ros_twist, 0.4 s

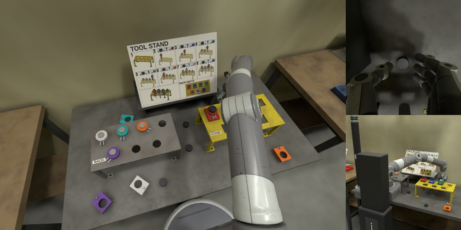R 733 -342 41, 0 -2 -100, -3 -100 2, 54, tips 0 -39 176, 30 37 178, 0 38 178, -30 38 178. Base. Camera 222 151 839, 52 -14 -84, -27 -96 0

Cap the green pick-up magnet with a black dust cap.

twist: {linear: {x: 0.000, y: 0.002, z: -0.021}, angular: {x: 0.00, y: 0.00, z: 0.00}}
gripper: {position: 0.054}
thumb: {thumb_x: 0.000, thumb_y: 0.000, thumb_z: 0.000}
index: {index_x: 0.000, index_y: 0.000, index_z: 0.000}
middle: {middle_x: 0.000, middle_y: 0.000, middle_z: 0.000}
ring: {ring_x: 0.000, ring_y: 0.000, ring_z: 0.000}
cmd_vel: {linear: {x: 0.000, y: 0.000}, angular: {z: 0.000}}
